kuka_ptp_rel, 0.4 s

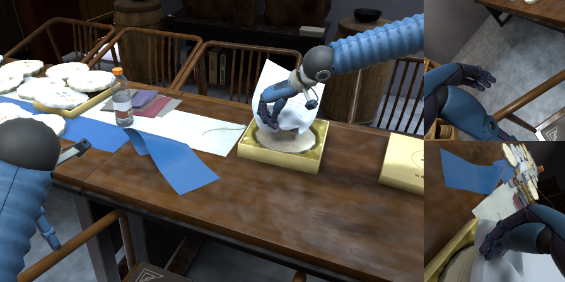R joints 44 109 -61 118 68 -33 21, 488 -720 127, 1 -21 -98, 100 8 -1, 0, tips 5 37 142, 21 37 139, 5 51 146, -11 45 136. L joints 68 12 -59 95 30 -99 60, 777 -96 181, 0 0 -100, -100 0 0, 116, tips 15 27 139, 23 -111 142, 6 -111 142, -11 -111 137. Torso joints 337. Camera 312 160 652, 33 -77 -55, -92 -39 0

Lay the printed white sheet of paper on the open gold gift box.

R: PTP_REL {A1 -1.49, A2 -1.07, A3 -0.72, A4 -3.66, A5 12.52, A6 1.73, A7 -6.55}
